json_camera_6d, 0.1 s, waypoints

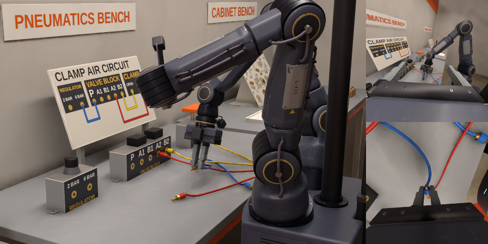R 47 135 1642, -18 98 -4, 82 13 -56, 15. L -18 -106 1261, 16 -16 97, 99 -1 -17, 110. Base. Camera 587, 0 -97 -23
{"right": {"position": [0.047, 0.135, 1.642], "rotation": [0.544, 0.133, 0.829, 0.819, 0.132, -0.558], "gripper": 0.015}, "left": {"position": [-0.018, -0.106, 1.261], "rotation": [-0.038, -0.987, -0.157, 0.986, -0.012, -0.168], "gripper": 0.110}, "base": [0.000, 0.000, 0.000]}

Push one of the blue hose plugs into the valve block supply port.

{"right": {"position": [0.028, 0.135, 1.646], "rotation": [0.665, 0.163, 0.729, 0.710, 0.165, -0.685], "gripper": 0.000}, "left": {"position": [-0.017, -0.106, 1.262], "rotation": [-0.038, -0.987, -0.157, 0.986, -0.011, -0.168], "gripper": 0.110}, "base": [0.000, 0.000, 0.000]}
